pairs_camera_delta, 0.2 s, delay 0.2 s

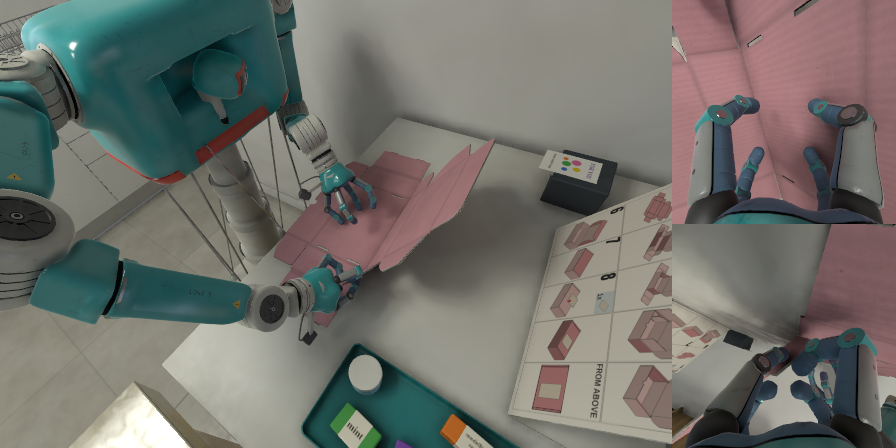R 35 115 634, 71 -5 70, -43 -83 37, 7, tips 0 -1 124, 19 0 91, 0 19 91, -19 0 91. L 48 -28 766, 52 82 23, -83 42 37, 72, tips 0 42 123, 43 0 123, 0 -43 123, -43 0 123. Base. Camera 605, -11 -64 -76

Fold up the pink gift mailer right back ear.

R: position x=-8 y=-12 z=+3 rotation rx=-2.6 ry=+4.9 rz=-7.5 grip=-2 thumb thumb_x=+0 thumb_y=+3 thumb_z=-1 index index_x=+0 index_y=+0 index_z=+0 middle middle_x=+0 middle_y=+0 middle_z=+0 ring ring_x=+0 ring_y=+0 ring_z=+0 | L: position x=+1 y=+4 z=+5 rotation rx=+0.3 ry=+0.1 rz=-0.1 grip=+6 thumb thumb_x=+0 thumb_y=+6 thumb_z=+1 index index_x=+0 index_y=+0 index_z=+0 middle middle_x=+0 middle_y=+1 middle_z=+0 ring ring_x=-5 ring_y=+0 ring_z=+1
